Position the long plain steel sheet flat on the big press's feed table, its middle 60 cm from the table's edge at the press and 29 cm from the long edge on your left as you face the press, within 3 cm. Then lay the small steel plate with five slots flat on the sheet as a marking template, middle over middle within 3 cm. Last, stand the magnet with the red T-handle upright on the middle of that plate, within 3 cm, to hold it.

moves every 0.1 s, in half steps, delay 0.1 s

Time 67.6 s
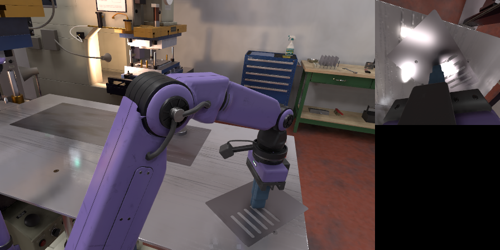C525 R546604362500600501511501401000e494529323

R501506480
hold
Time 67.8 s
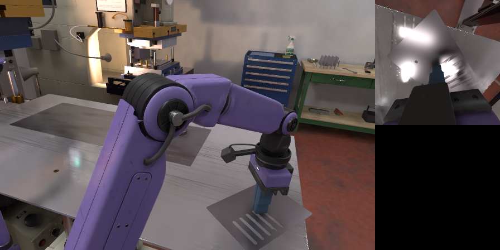C525 R546604360500600501511501401000e493528321

hold
R502492496
R499474498
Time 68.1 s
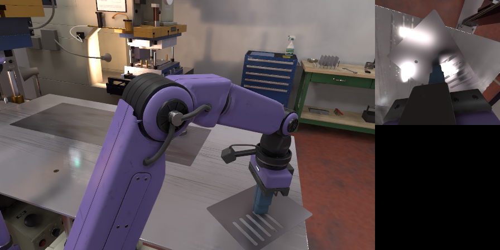C525 R546604359500600500511500401000e493528321

R486454515
R471446530500498500500
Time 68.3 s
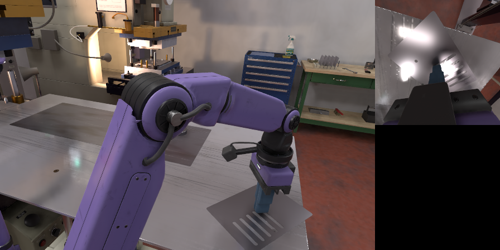C525 R546600360500600500511500401000e492527321

R449462554500494500500
R426486577500492500500
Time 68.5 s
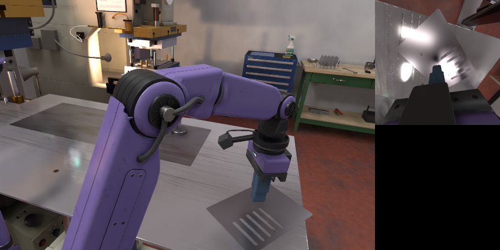C525 R542594364500600500513500401000e489526323

R417498587500492500500
R415500589500492500500
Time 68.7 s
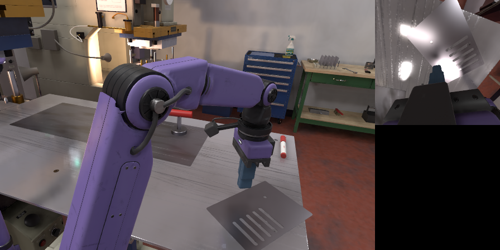C525 R533594373500600500516500401000e485526327

R415500589500492500500
R417500587500492500500
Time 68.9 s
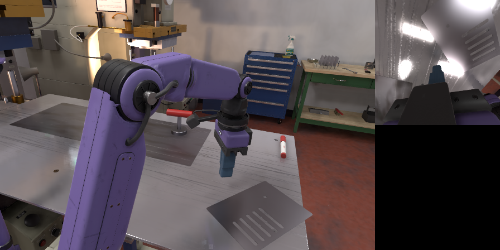C525 R523594383501600500519500402000e481526331

R418502589500492500500
R417502590501492502500
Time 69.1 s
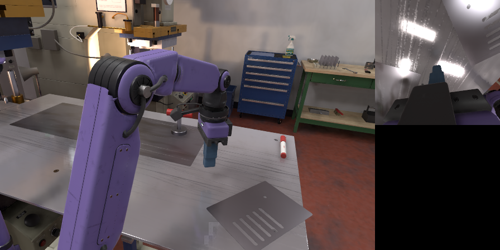C525 R514594393501600500522500402000e479526337

R415500589501492502500
R417500587500492500500
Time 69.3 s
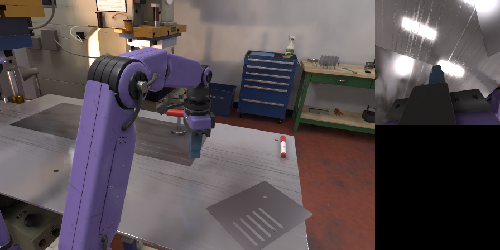C525 R505594403500600500525500403000e476527344

R417500587500492500500
R417500587501492502500
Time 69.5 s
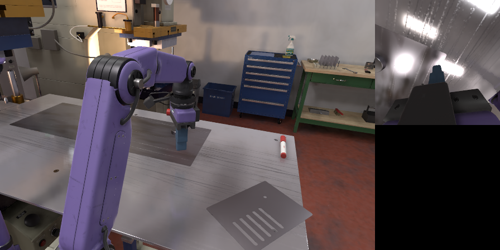C525 R495594413501600500528500404000e473529351

R418500589501492502500
R417500590500492500500e470534576
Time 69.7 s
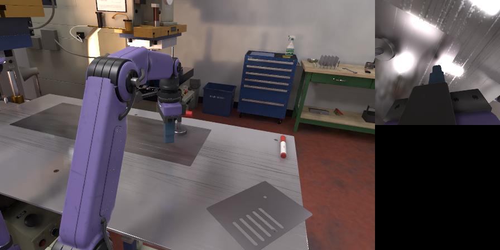C525 R486594422500600500531500405000e469531359

R417500587500492500500
R417502587500492500500
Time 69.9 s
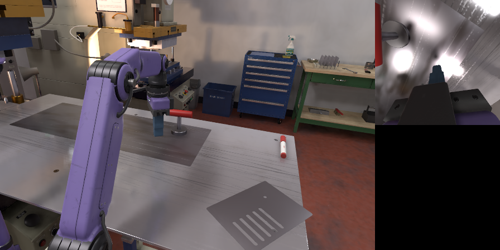C525 R477594432500600499534499406000e465536368

R417502587501492502500
R421504583501492502500
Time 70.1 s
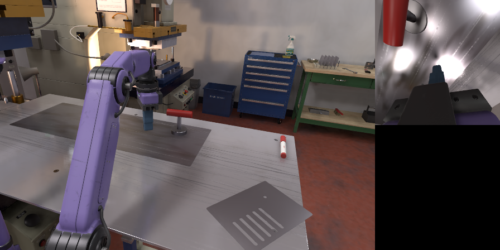C525 R467594442500600499537499407000e460541377

R431512576502494499500
R443520562502496499500
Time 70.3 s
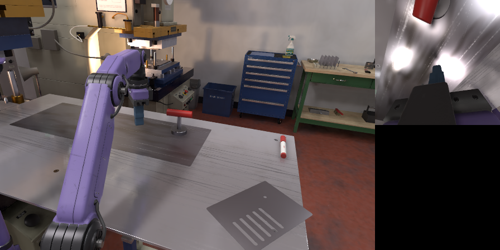C525 R458595451500600499539499408000e455548386

R460520542
R477518525
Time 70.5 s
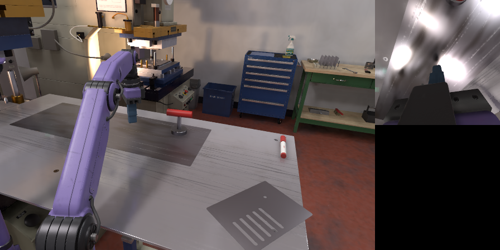C525 R453597457500600499541499409000e451552392

R489512512
R498504504
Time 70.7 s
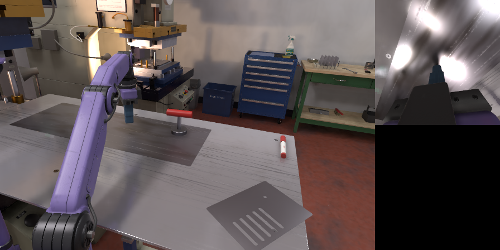C525 R451599459500600500541500409000e450554393

hold
hold
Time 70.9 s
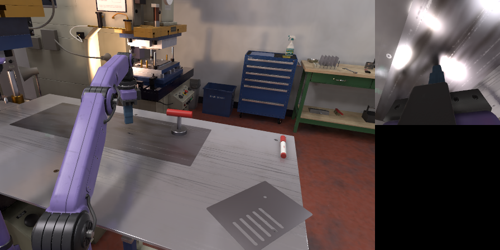C525 R450599459500600500540500409000e450554393

R500512500
R500526500
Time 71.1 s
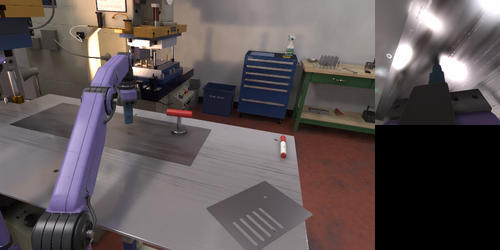C525 R450600459500600500541500409000e450554393

R500530500
R502528499
